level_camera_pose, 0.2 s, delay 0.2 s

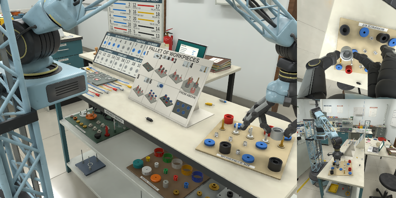R 425 449 753, 0 100 0, -89 0 45, 34, tips 0 -30 176, 30 105 171, 0 28 178, -30 105 171. Base. Camera 566, 0 41 91, 100 1 0
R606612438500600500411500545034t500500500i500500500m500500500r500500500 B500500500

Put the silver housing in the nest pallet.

R583606453500600500409500541019t500511497i500493505m500482495r500493505
